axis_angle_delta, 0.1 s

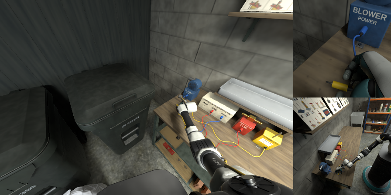R 611 -480 -3, 44 29 -85, 55 -83 0, 13, tips 17 27 106, 17 67 108, 6 44 74, -10 40 66, -21 39 59. Base. Camera 96 -27 676, 70 -20 -68, -27 -96 1

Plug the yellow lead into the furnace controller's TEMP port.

position: 0.0 0.0 -0.1; rotation: 0.20 0.85 -0.49 0.1; gripper: 0.7; thumb: 0.0 0.4 0.0; index: 0.1 -0.5 0.0; middle: 0.0 -0.1 0.0; ring: 0.0 0.0 0.0; little: 0.0 0.0 0.0
base: 0.0 0.0 0.0
